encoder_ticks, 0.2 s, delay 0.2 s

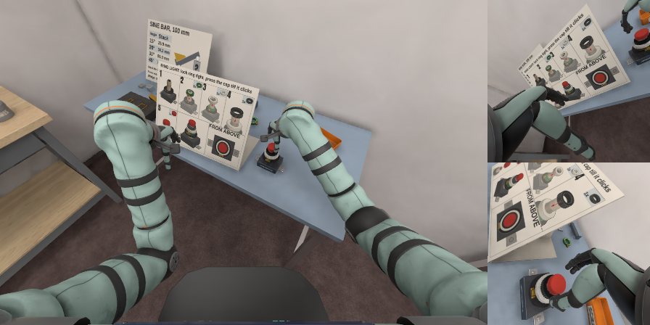R joints 39 14 -21 94 46 -105 59, 548 -103 983, 0 0 -100, 99 13 0, 54, tips 13 6 105, 18 72 106, 3 73 105. L joints 28 -7 6 129 56 -155 62, 432 193 1064, 0 0 -100, -100 0 0, 81, tips 13 10 103, 18 -89 104, 3 -90 105. Torso joints 341. Base. Head 0 50. Camera 90 0 1464, 61 0 -79, 0 -100 0
2491,2207,1808,3116,2568,858,2716,54,13,6,105,18,72,106,3,73,105,2367,1965,2113,3518,2685,281,2754,81,13,10,103,18,-89,104,3,-90,105,341,0,0,2048,2047,2617

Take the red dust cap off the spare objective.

2479,2211,1793,3096,2547,908,2696,54,13,6,105,18,72,106,3,73,105,2367,1966,2113,3518,2685,281,2754,81,13,10,103,18,-89,104,3,-90,105,341,0,0,2048,2047,2617
